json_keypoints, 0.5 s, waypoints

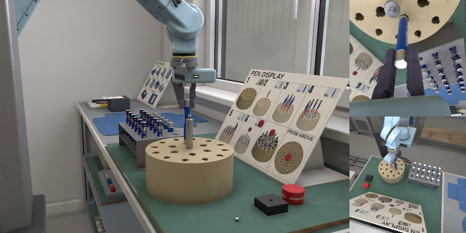R 141 -482 213, 1 0 -100, 25 97 0, 15. Camera -627 -163 350, 92 -35 -20, -36 -93 0
{"arm": {"points": [139.6, -481.2, 333.3, 136.5, -498.6, 213.3, 145.3, -464.7, 213.3]}}

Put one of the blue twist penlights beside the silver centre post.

{"arm": {"points": [139.6, -481.0, 325.8, 137.1, -496.1, 205.8, 144.7, -466.8, 205.8]}}
